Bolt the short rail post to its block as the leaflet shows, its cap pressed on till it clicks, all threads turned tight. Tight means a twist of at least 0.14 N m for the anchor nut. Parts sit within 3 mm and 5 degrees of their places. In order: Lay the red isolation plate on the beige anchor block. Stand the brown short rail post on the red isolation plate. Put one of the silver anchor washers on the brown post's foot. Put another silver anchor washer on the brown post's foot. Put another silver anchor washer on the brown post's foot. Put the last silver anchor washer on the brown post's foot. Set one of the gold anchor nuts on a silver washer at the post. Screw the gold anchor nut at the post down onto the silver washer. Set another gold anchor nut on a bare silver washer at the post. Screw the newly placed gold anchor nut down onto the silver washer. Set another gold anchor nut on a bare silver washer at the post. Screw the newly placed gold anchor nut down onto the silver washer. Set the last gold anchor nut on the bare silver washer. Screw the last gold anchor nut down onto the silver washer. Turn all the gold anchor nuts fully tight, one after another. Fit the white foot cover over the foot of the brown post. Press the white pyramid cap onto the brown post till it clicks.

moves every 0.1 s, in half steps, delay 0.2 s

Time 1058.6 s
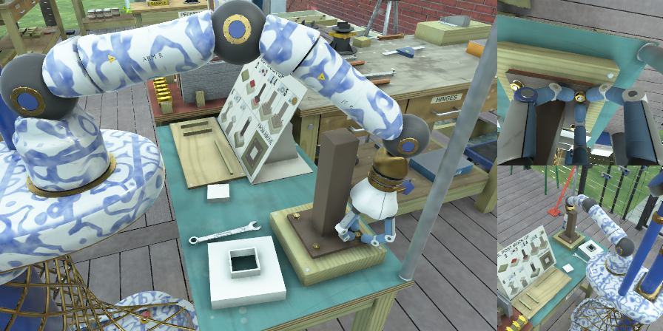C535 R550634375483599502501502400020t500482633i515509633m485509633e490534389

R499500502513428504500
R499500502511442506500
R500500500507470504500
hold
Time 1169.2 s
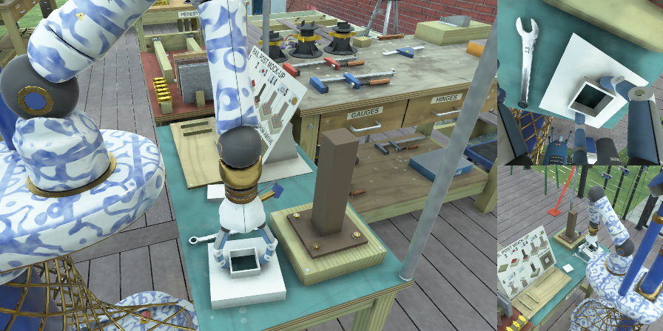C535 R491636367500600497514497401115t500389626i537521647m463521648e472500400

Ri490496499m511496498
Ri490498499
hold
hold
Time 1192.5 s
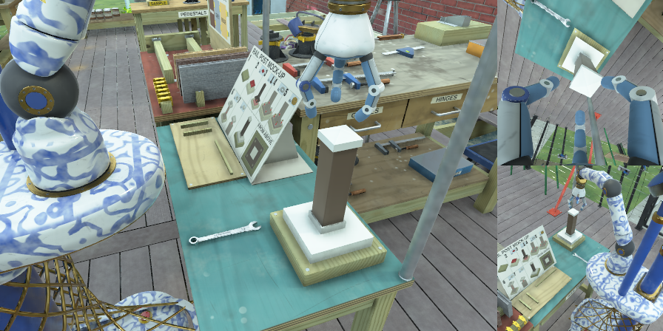C535 R530560381502600500595498531073t500456647i538522646m462522647e451480394

hold
hold
R500500500
hold
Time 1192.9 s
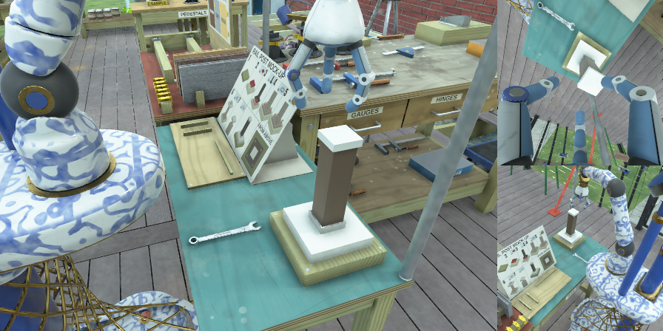C535 R526556380502600500595498531073t500456647i538522646m462522647e446478393

hold
hold
hold
hold
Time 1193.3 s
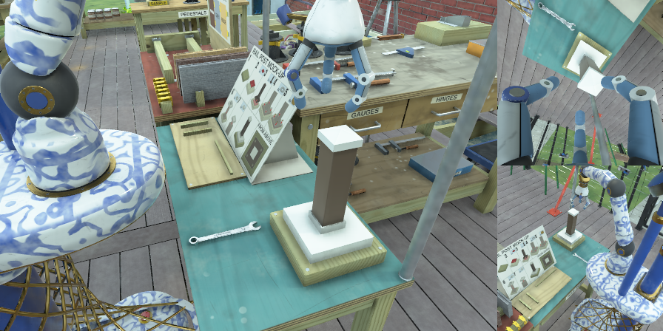C535 R526556380502600500595498531073t500456647i538522646m462522647e446478393

hold
hold
hold
hold
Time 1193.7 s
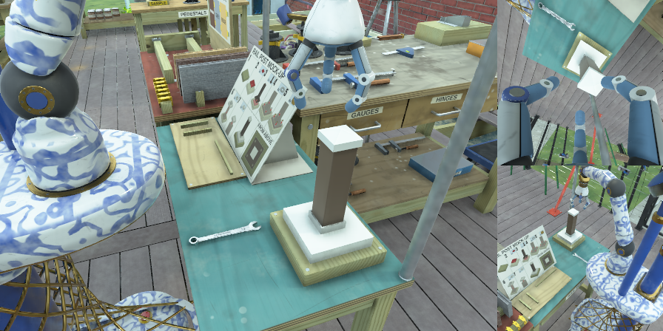C535 R526556380502600500595498531073t500456647i538522646m462522647e446478393

done
